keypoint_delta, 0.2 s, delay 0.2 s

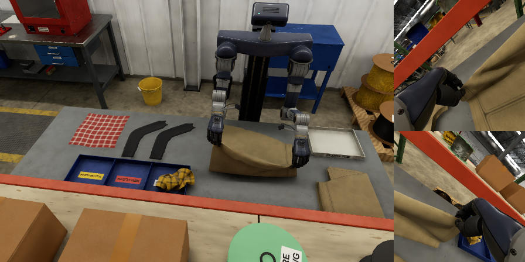R 93 978 914, -3 97 -24, -13 -25 -96, 0, tips 18 50 120, 23 62 127, 4 55 124, -12 51 122, -28 53 110. L 499 1088 852, -3 97 -24, 14 24 96, 0, tips 22 -47 121, 22 -62 127, 3 -55 125, -12 -51 122, -28 -52 109. Base. Camera 1183, -1 70 71, 100 2 0

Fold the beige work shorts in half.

R501498504500499500500499500t502527483i496471487m500491495r500500500l500500500 L501498504500500499500500499t499470481i497528488m502510495r500500500l500500500 B403502500
